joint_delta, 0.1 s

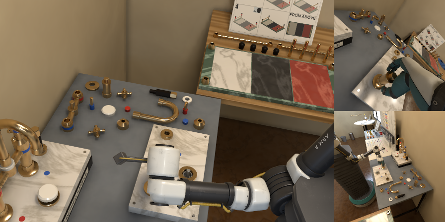R joints 14 -3 87 -41 -103 89, 416 -314 99, 0 1 -100, -12 -99 -1, 48, tips 15 15 124, 24 79 125, 6 78 125, -10 40 65, -22 40 58. Torso joints 453. Base. Camera 504 299 938, -12 -72 -69, -99 9 8

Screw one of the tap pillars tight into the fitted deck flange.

R445505574521597338500t500499500i500500500m500501500r500500501l501500501 B500500500
